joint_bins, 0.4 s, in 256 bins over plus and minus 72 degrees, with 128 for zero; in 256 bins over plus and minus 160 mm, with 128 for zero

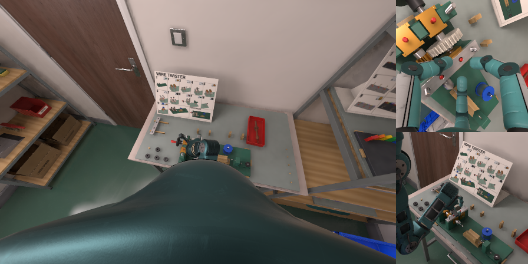R joints 7 -9 132 36 -107 67, 407 23 140, 55 -7 -83, 29 -92 26, 32, tips 0 -25 152, 20 12 151, -21 12 152. Torso joints 746. Base. Camera 97 4 824, 50 3 -87, 7 -100 0

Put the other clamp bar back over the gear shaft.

120 132 130 126 124 137 65 128 126 128 131 130 128 126 130 128 128 128 128 128
